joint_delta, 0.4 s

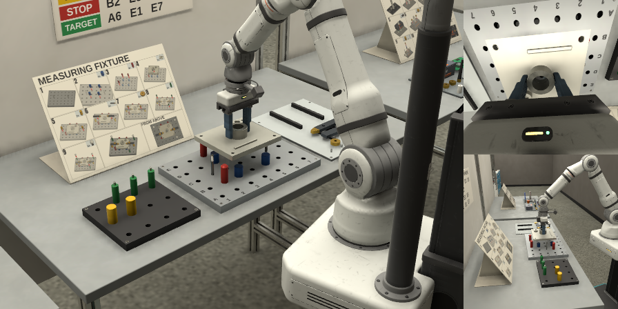R joints 22 27 108 0 44 -8, 526 -189 119, 0 0 -100, 26 97 0, 52. Torso joints 535. Camera -390 1185 949, 49 -72 -48, -83 -56 0

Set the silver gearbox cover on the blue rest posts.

R500500501500498500490
